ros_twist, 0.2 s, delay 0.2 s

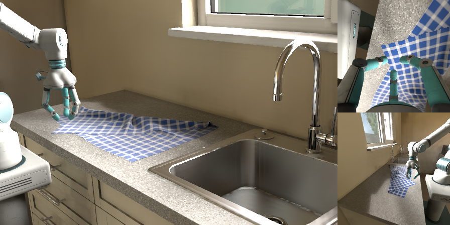R 323 115 67, 1 -1 -100, 99 -13 1, 40, tips 0 -30 179, 26 15 179, -26 15 179. Camera -367 -1386 538, 60 75 -29, 77 -63 -5

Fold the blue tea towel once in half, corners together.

twist: {linear: {x: -0.003, y: 0.006, z: -0.009}, angular: {x: 0.00, y: 0.00, z: 0.00}}
gripper: {position: 0.040}
thumb: {thumb_x: 0.000, thumb_y: 0.000, thumb_z: 0.000}
index: {index_x: 0.000, index_y: 0.000, index_z: 0.000}
middle: {middle_x: 0.000, middle_y: 0.000, middle_z: 0.000}
